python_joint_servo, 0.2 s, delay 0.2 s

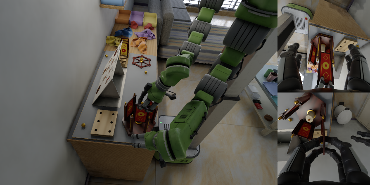R joints -64 38 22 54 113 129 103, 423 313 1093, 39 0 -92, 2 100 1, 0, tips 19 -5 145, 18 8 145, -18 7 146, -18 -6 145. L joints 53 -10 84 25 137 157 -99, 383 436 1028, 11 -48 -87, 97 23 0, 126, tips 18 74 147, 18 -74 147, -18 -74 147, -18 74 147. Torso joints 830. Base. Camera 475 736 1645, -4 -68 -74, -100 -3 8
right.servo_j([-1.125, 0.668, 0.389, 0.938, 1.965, 2.244, 1.795])
right.gripper.move(0.000)
right.move_thumb(0.019, -0.005, 0.145)
right.move_index(0.018, 0.008, 0.145)
right.move_middle(-0.018, 0.007, 0.146)
right.move_ring(-0.018, -0.006, 0.145)
left.servo_j([0.918, -0.175, 1.461, 0.436, 2.396, 2.743, -1.735])
left.gripper.move(0.126)
left.move_thumb(0.018, 0.074, 0.147)
left.move_index(0.018, -0.074, 0.147)
left.move_middle(-0.018, -0.074, 0.147)
left.move_ring(-0.018, 0.074, 0.147)
torso.move(0.830)
base.move(0.000, 0.000, 0.000)

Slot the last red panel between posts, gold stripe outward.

right.servo_j([-1.125, 0.662, 0.370, 0.945, 1.986, 2.213, 1.821])
right.move_thumb(0.018, 0.024, 0.125)
right.move_index(0.018, -0.034, 0.113)
right.move_middle(-0.018, -0.036, 0.111)
right.move_ring(-0.018, 0.035, 0.113)
